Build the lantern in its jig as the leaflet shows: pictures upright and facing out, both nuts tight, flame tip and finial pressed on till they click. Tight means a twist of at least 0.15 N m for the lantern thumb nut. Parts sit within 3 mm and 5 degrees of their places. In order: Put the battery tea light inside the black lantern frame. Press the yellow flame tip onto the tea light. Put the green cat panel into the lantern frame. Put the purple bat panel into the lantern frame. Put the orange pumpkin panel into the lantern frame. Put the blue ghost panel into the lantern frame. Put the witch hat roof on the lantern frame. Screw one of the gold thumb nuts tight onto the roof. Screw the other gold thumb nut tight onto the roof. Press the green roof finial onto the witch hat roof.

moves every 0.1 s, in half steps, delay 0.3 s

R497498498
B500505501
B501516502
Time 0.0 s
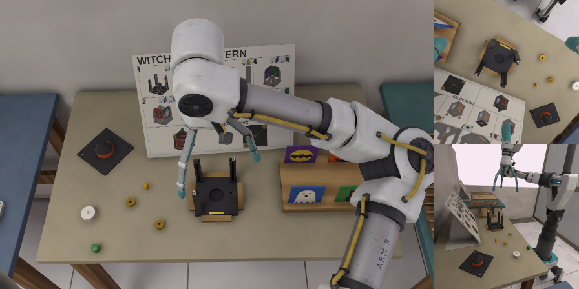C557 R492686363500600500400500503175t500404700i583548700m417548700e570653338

B502532503
B503545505
B503554506
B503556507
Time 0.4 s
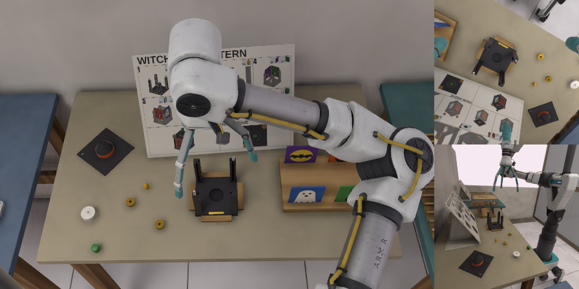C557 R487686363499600500400499503175t500404700i583548700m417548700e562653340

B503553506
B503543505
B502530504
B501515503
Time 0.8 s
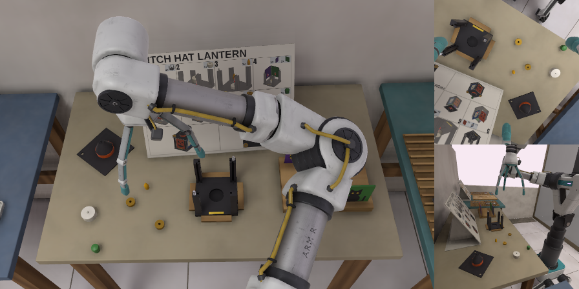C557 R456686365500600500400500501175t500404700i583548700m417548700e535653344

hold
hold
hold
hold
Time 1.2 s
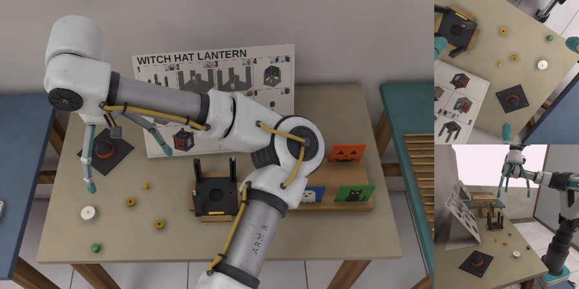C557 R447686366500600500400500500175t500404700i583548700m417548700e529653344

hold
hold
hold
hold
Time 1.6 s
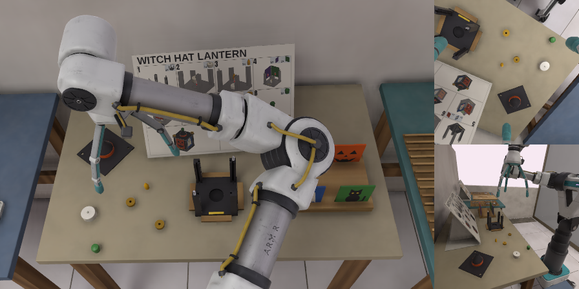C557 R450686366499600500400499500175t500404700i583548700m417548700e529653344

hold
R496500499
R480516500500502500500t500506500i495497500m505497500e502486497
R460538503500506500500t500512500i490494500m510494500e494474498
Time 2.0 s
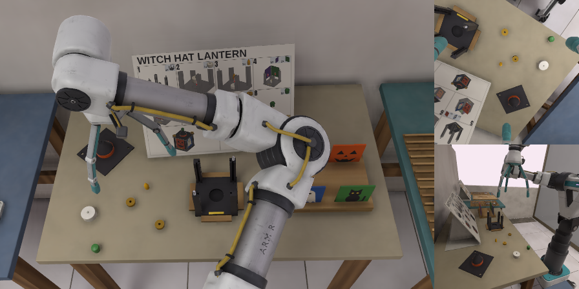C557 R449686366500600500400500500175t500404700i583548700m417548700e528653345

R437562501500510500500t500512500i490494500m510494500e483460500
R421582499500514500500t500511500i491495500m509495500e466458505
R414596498500514500500t500511500i490495500m510495500e456474512
R413600500502516501500t500511500i490495500m510495500e447504521
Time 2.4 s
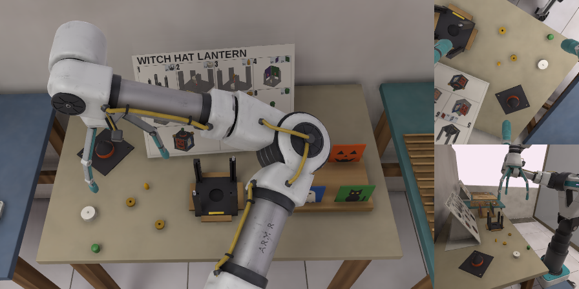C557 R443692367500600500400500503157t500415700i574542700m426542700e526649345

R411602499502516501500t500511500i491495500m509495500e440532527
R410600498502516501500t500511500i491494500m509494500e434544528
R409602495502514501500t500511500i491494500m509494500e431548526
R412604494502514501500t500511500i490494500m510494500
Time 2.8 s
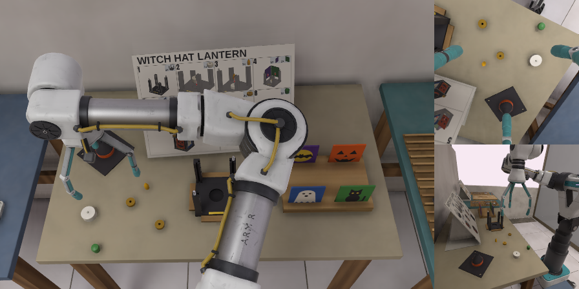C557 R430708367501600499401501512134t500427700i563537700m437537700e519645347

R419608495502514501500t500511500i490495500m510495500e433574520
R430606497502512501500t500511500i490495500m510494500e444580515
R451594499502508501500t500512500i490494500m510494500
R472574497t500512500i490494500m510494500
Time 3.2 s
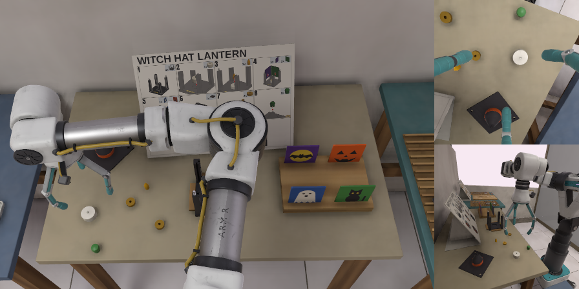C557 R413727367501600499402501521106t500441700i552530700m448530700e505653352

R488542496502502501500t500512500i490494500m510494500
R497518498t500512500i490494500m510494500
Rt500505500i491495500m509495500
Rt500504500i495497500m505497500
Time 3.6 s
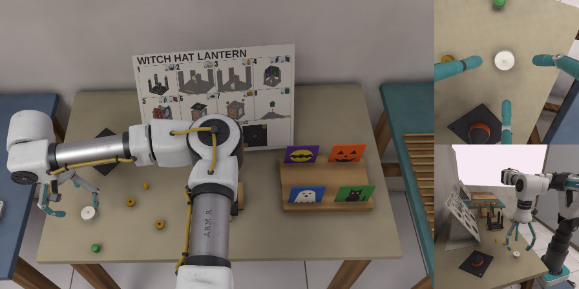C557 R405744367501600500403501525077t500457700i540523700m460523700e496665354

Rt500503499i497498499m503499499
Rt500510498i491495498m509495498
Rt500501500i499499500m501500500
R497496498
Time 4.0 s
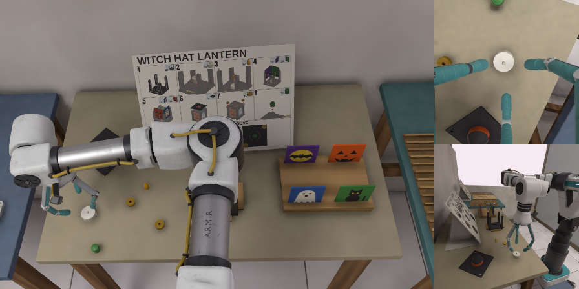C557 R405745367500600500403500526056t500466700i530517700m470517700e496667354

R494496498t500495501m496502501
hold
hold
hold
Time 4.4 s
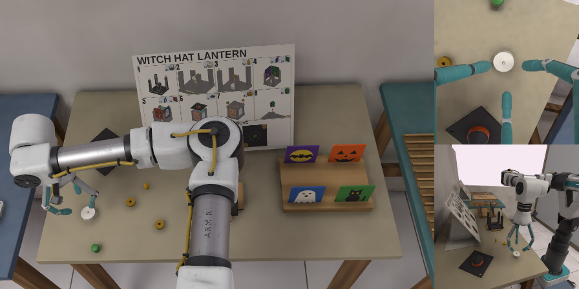C557 R405745367500600500403500526053t500467700i528516700m472517700e495667354

R505516496
R509534494
R512554494502500501500
R509558494
R505552494
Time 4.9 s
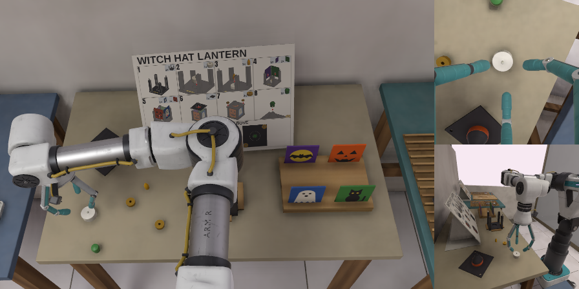C557 R405746367500600500403500526054t500467700i529516700m471517700e496669354

R502538494
R499522494
hold
hold
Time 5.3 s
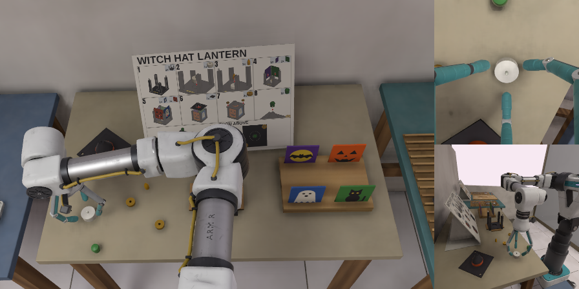C557 R407755366500600501403500526054t500466700i529516700m471517700e498673354

hold
Rt500503500i497499500m502499500
Rt500508500i492496500m507496500
Rt500512500i489494500m510494500
Rt500503499i497498499m504498499
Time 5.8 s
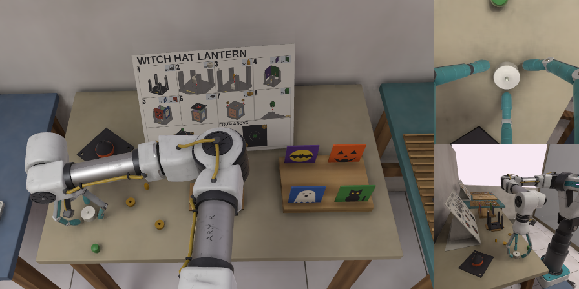C557 R407758366500600501403499526053t500467700i528516700m471516700e498675354

Rt500507498i491495497m509495497
R498498499t500503499i496497499m504498499
Rt500509499i489494498m510494498
Rt500513497i483490495m516491495
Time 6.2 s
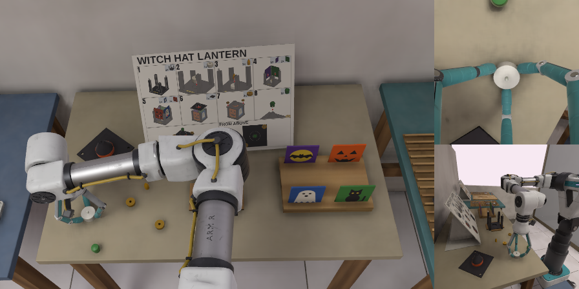C557 R407758366500600501403499526035t500475699i520512699m479512699e498675354

R498494499t500514496i482490494m518490494
R501478498
R507458500500502500500
R532436504500510500500i482489494e534460498
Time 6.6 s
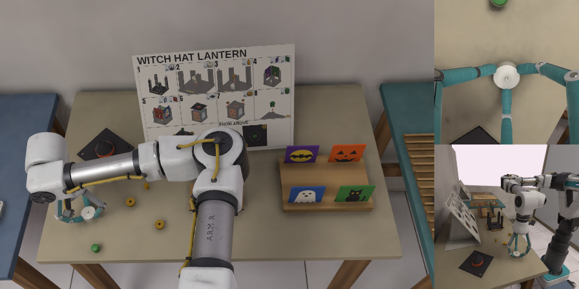C557 R407758366500600501403499526032t500478699i519511699m480511699e498675354

R561426508501518498500
R589430514501524498500
R606442514500528497500
R614448515501532496500
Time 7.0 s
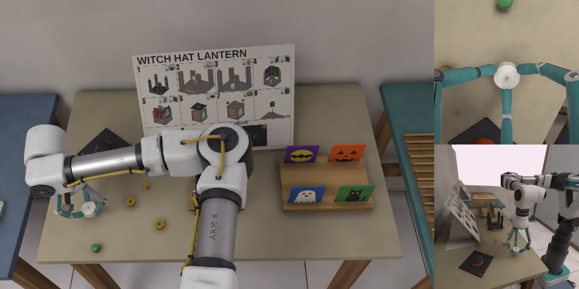C557 R411751367500600501404499529032t500478699i519512699m480512699e500672354

R616448514501532496500e601468465
R616446514501532496500e600466460
R616448514501532496500e595468456
R617448517501534496500
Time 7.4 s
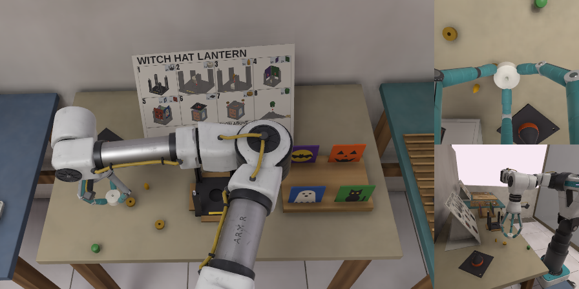C557 R430740369501600502411500546032t500478699i519511699m480512699e517665350

R617450517501532496500
R616450519501532496500
R614450520501532496500
R616448519499534494500e569480444
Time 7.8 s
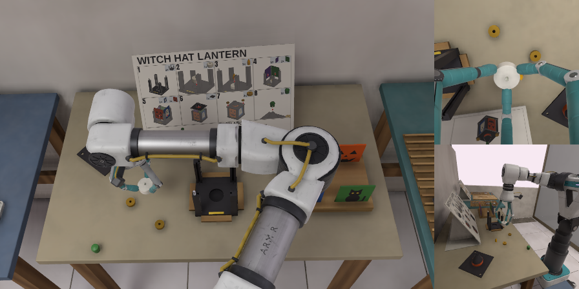C557 R452731373503600502423501563032t500478699i519511699m480512699e534659342

R615452516498532496500e566482442
R606480514500530497500e557496447
R594516515500526497500e548514456
R560542510501516496500
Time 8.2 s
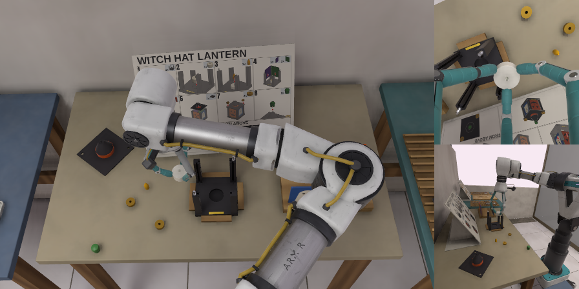C557 R477721376505600501439502579032t500478699i519511699m480512699e551654329

R528546506
R504532498501502498500t500512497i482491493m518490494
R497514498
hold
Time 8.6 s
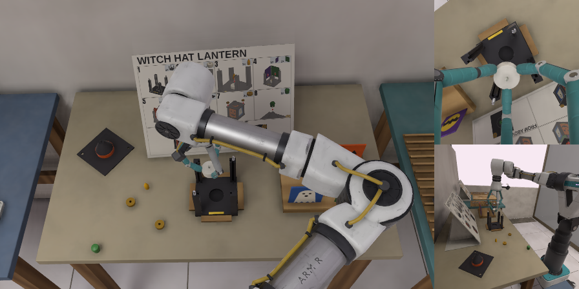C557 R490726379507600500449503586032t500478699i519511699m480512699e558657323

hold
hold
R501520496
R504546495
R506572495
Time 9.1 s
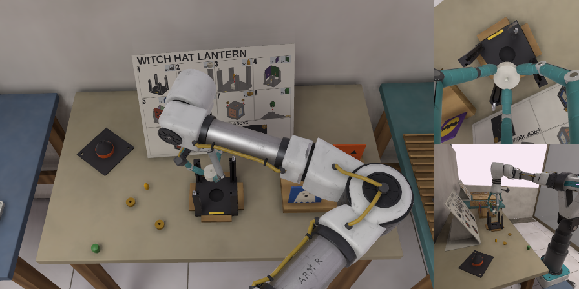C557 R490728379507600500449503586032t500478699i519511699m480512699e558658323

R507582498
R505574496
R502556497e502522497
R501530496
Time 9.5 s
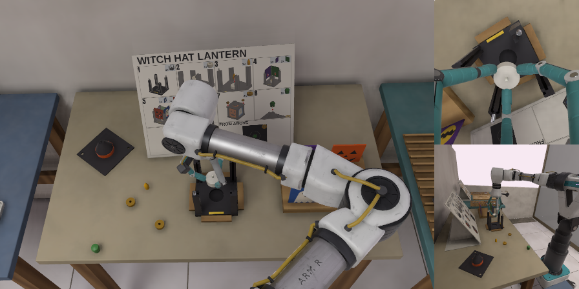C557 R491737378507600500449503586032t500478699i519511699m480512699e559662323

R498510499
hold
R498498499
hold
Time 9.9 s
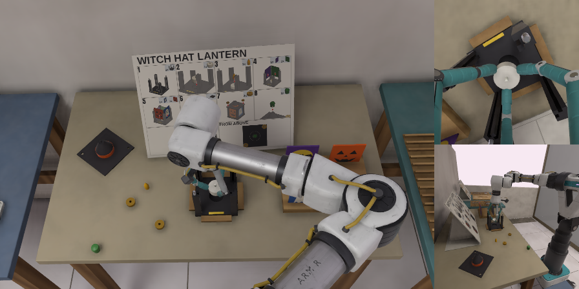C557 R491747378507600500449503586032t500478699i519511699m480512699e559666323

R498502499
R498518499
R499538502
R497548500
R497546500
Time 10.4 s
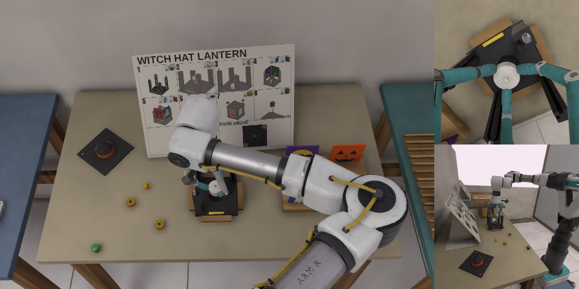C557 R492748378507600501449503586032t500478699i519511699m480512699e559667322

R497528498
R497512498
hold
hold
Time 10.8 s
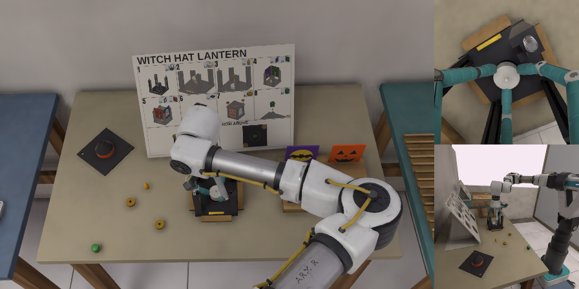C557 R491756378507600500450503586032t500478699i519511699m480512699e559670323

hold
Rt500509498i486493496m514493496
Rt500503499i495498499m505498499
R498496499498500499500t500499500i501500500m499500500
Rt500499500i501501500m499501500
Rt500498500i502501500m499501500
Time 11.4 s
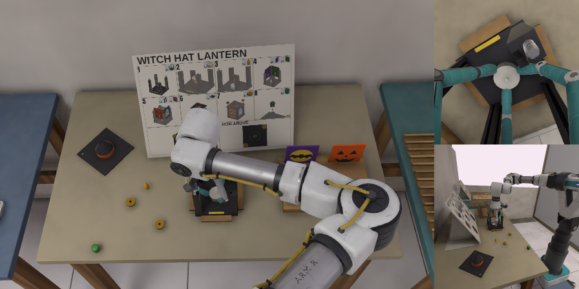C557 R491757378507600501449503586032t500478699i519511699m480512699e559671323

Rt500498500i502501500m498501500
Rt500497500
Ri502501500
Rt500498500i502501500
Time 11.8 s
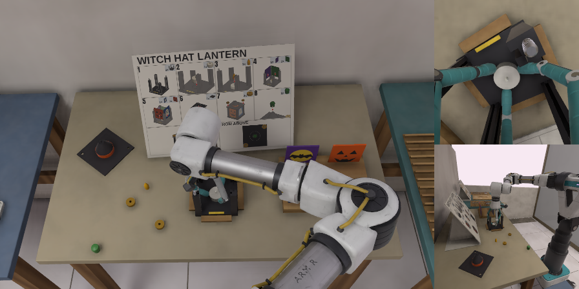C557 R491757378507600500449504586037t500476699i521513699m478513699e558671323

R498496499i502501500m499500500
R498490499
R498468499t500499501i501500500
R498438499
R498404499e506456495
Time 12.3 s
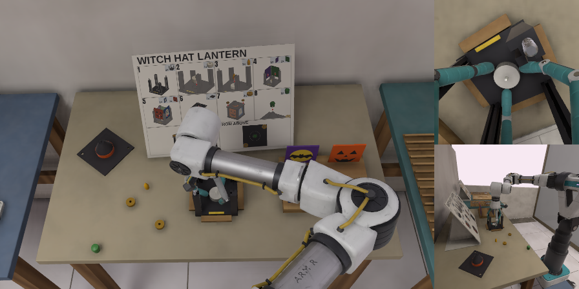C557 R491757379507600500449504586042t500473699i524514699m476514699e558671323

R497382498e502446497
R487372500e496442502
R470378503499500502500
R435414507
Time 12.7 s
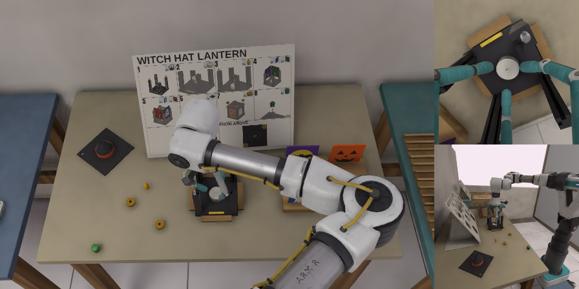C557 R491748379507600500449504586043t500472700i524514699m476514699e559667323

R402458512499500504500
R378504516499500504500
R370530521501500506500e418512566
R373544520501500506500e416518562
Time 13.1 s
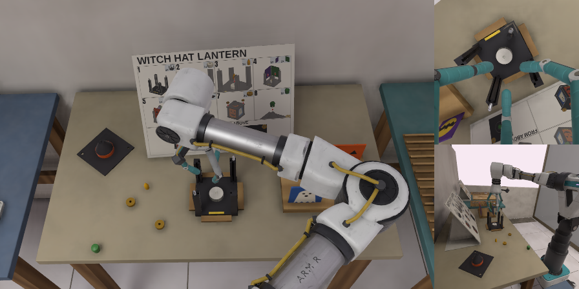C557 R484726380506600500449503586043t500472700i524514699m476514699e553657329

R378546519501500506500e417522555
R382552517501500506500e419530549
R392558514501500506500e425536541
R421564509e444538528
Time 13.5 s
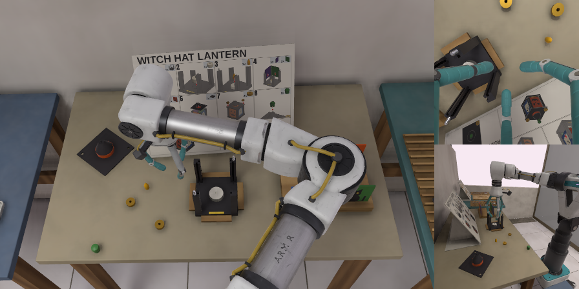C557 R461731384503600500449502586043t500472700i524514699m476514699e537659341

R455560504
R483538500
hold
R498502499
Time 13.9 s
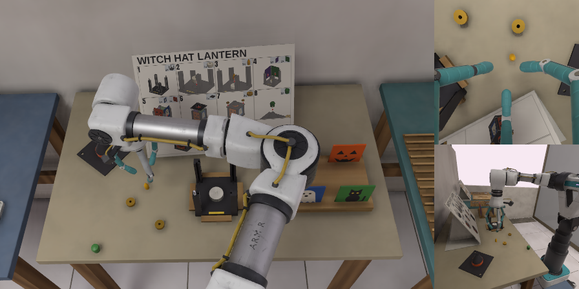C557 R444742387501600499449501586043t500472700i524514699m476514699e525665347

R498500499502500501500
hold
hold
R501514496t500504500i498499500m502499500
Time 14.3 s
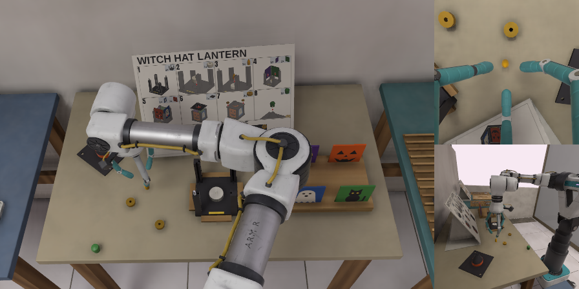C557 R443746387500600500449501586043t500472700i524514699m476514699e525667347

R502532494t500506500i496498500m504498500
R502550494t500506500m504498500
R498554496t500504500i496498500m504498500
R496550495i499499500m501499500
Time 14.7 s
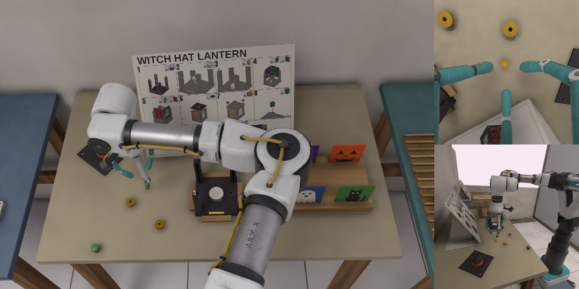C557 R443748387500600500449500586041t500474700i524514699m477513699e525668347

R497538498t500506498i493496498m507496498
R498522499t500501500i499499500m502499500
R498508499t500503499i496498499m504498499
Rt500497501i502501501m498501501
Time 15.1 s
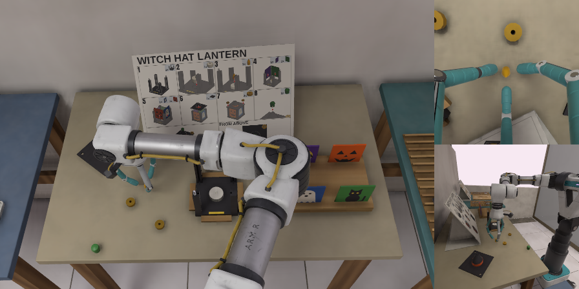C557 R443756386500600500449500586031t500479700i520512699m481511699e525673347

hold
hold
Rt500506500i496498500m504498500
Rt500512500i491495500m509495500
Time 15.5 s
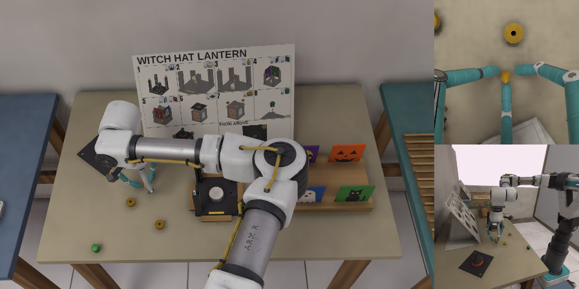C557 R443759386500600500449500586026t500481699i517510699m484509699e525674347

Ri491494500m509495500
Rt500504498i494497498m506497498
Rt500509496i488493495m512493495
Rt500515493i481489491m519489491
R500486497i481489492m519489492
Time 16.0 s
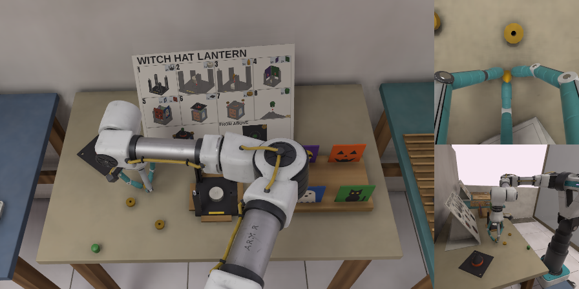C557 R443759386500600500449500586011t500490700i511506700m489506700e525674347

R501466498t500514495m519489492e506478499
R515440496
R540420493
R570412487t500513496
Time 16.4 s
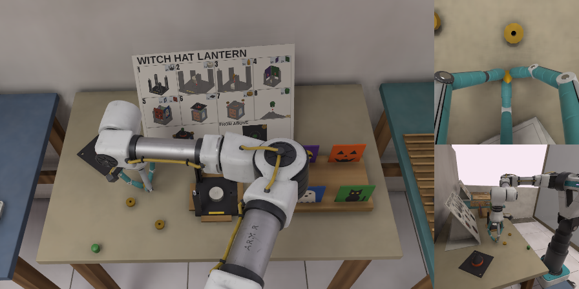C557 R443758386500600500449500586008t500491698i510506698m490505698e525673347

R589412484
R599416484500500497500
R602420481e579458447
R604426480
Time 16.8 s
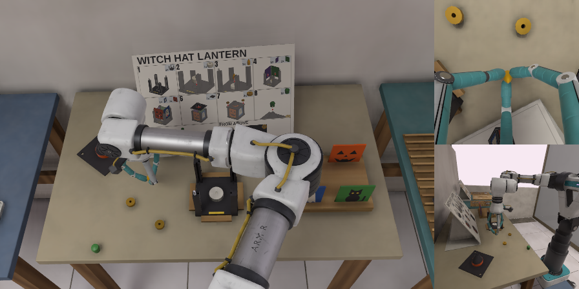C557 R450747385500600500449500586008t500491698i510506698m490505698e532667344

R609432481498500496500
R608460483
R604500480
R586548482500500497500
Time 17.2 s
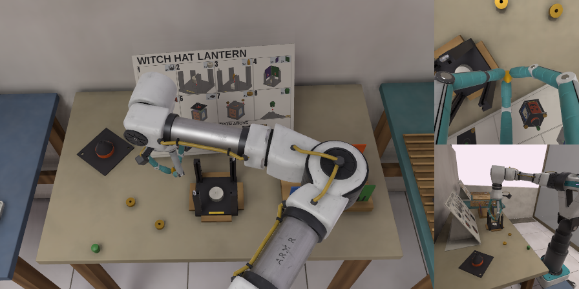C557 R471731382501600501449500586008t500491698i510506698m490505698e550659331

R557584487m520490491e537536463
R528594496500500497500
R510580500
R500552500
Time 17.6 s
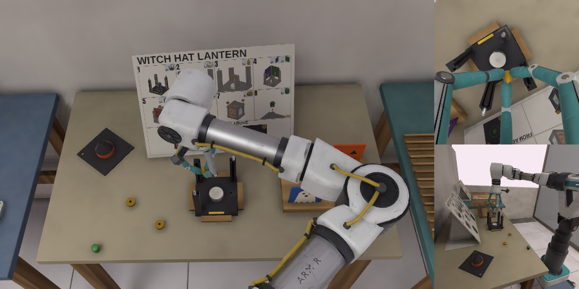C557 R488731379502600500449500586008t500491698i510506698m490505698e559660323

R497524498
R497506498
Rt500512495i480490491
hold
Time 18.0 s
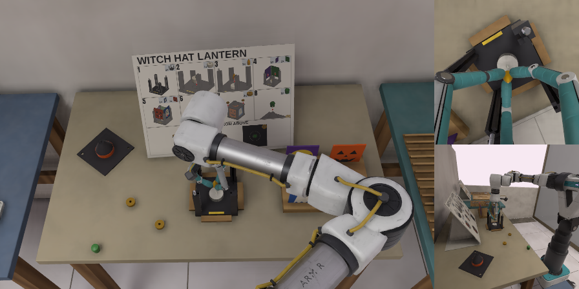C557 R492746379503600500449502586007t500491698i510505698m491505698e561666321

hold
R500506497
R501514496
R502520494
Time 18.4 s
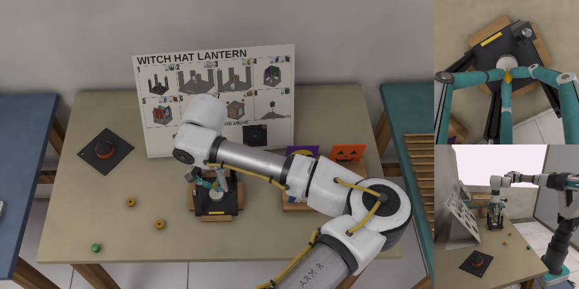C557 R492747379503600500449501586007t500492698i510506698m491505698e561667321

R502518494
hold
hold
hold
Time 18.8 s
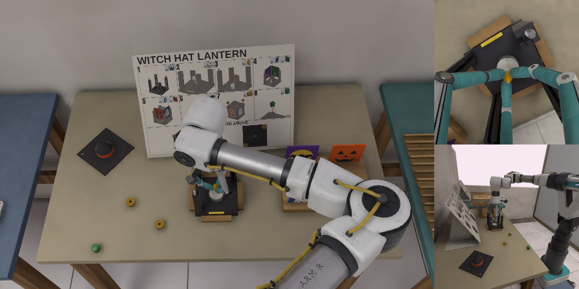C557 R492750378503600500449501586007t500492698i510506698m491505698e561668321

hold
R498498499
R497498500502500501500
R497502500
R498504499
R497504498
R497504498
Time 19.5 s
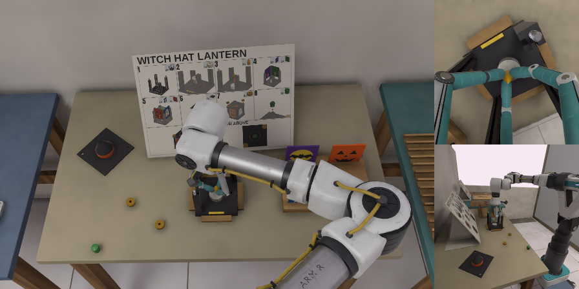C557 R492751378502600500449501586007t500492698i510506698m491505698e561669320

R497504498
R498504499t500511496m521491491
hold
R500504497
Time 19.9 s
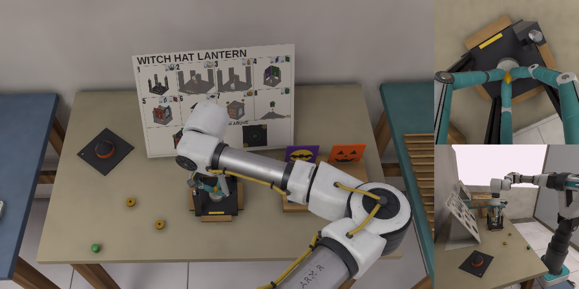C557 R492752378502600501449500586007t500492698i510506698m491505698e561669320

R498504499
R498498499
hold
hold
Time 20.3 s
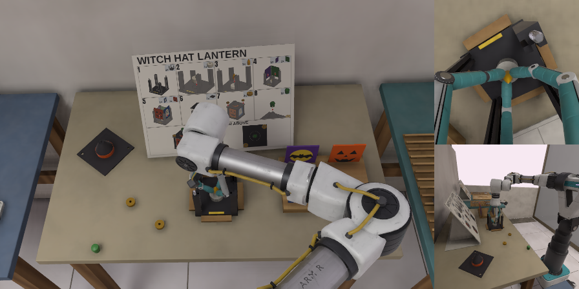C557 R492753378502600501449500586007t500492698i510506698m491505698e561670320

hold
hold
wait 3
R497500498
R497504498
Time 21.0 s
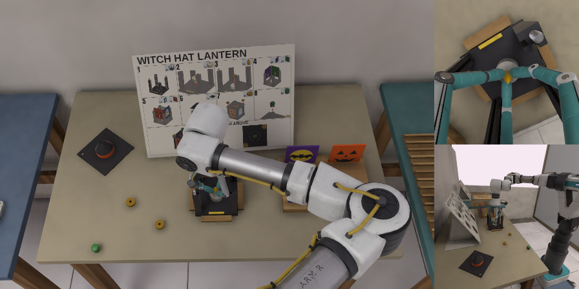C557 R492753378502600501449500586007t500492698i510506698m491505698e561670320

R498506499
R498508499
R498510499
R497512498
R497512498t500511497i479491491
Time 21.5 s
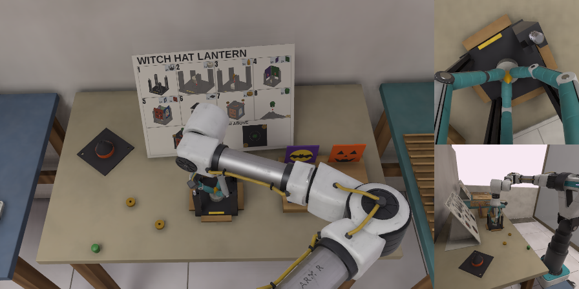C557 R492753378502600501449500586007t500491698i510506698m491505698e561670320

hold
hold
Ri481492492m520491491
R498504499t500505499i491496497m510496497
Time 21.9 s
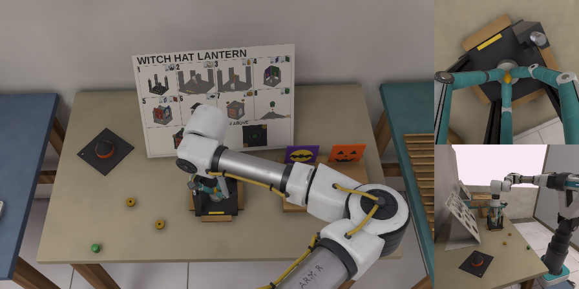C557 R492754379502600501449500586007t500491698i509505698m491505698e561671321

R498500499t500499500i500500501m500500501
R497498498i501500500m499501500
R497494498t500498500i501501500m499501500
R495474496i501501499m498501499
R495446496t500497500i502502500m498502500
R495414496t500493500i505503500m495503500
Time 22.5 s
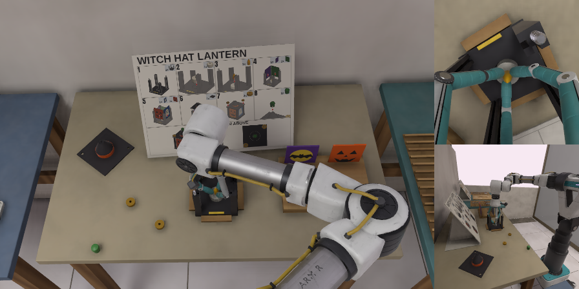C557 R492754379502600501449501586011t500489699i511506699m489506699e561671321

R502394494i505503501
R529390494498506499500t500495501m496502501e516452479
R560402493498510499500
R594430490500516500500
